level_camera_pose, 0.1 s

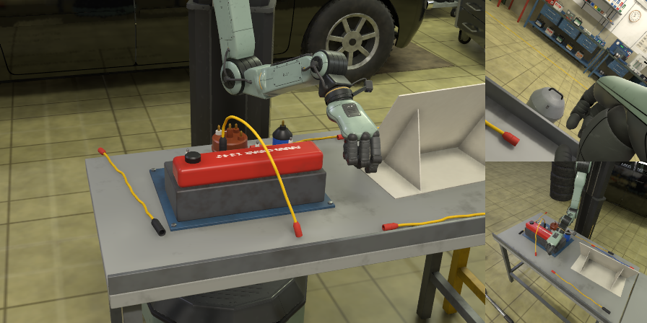R 283 704 1323, 8 98 -21, 29 -22 -93, 14, tips 22 33 129, 23 80 131, 8 52 89, -13 48 80. Base. Camera 843, 1 46 89, 100 -2 0
R571676581508598479529478407014t500500500i500500500m500500500r500500500 B500500500

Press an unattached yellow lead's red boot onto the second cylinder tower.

R578682576503598483551484415014t500499500
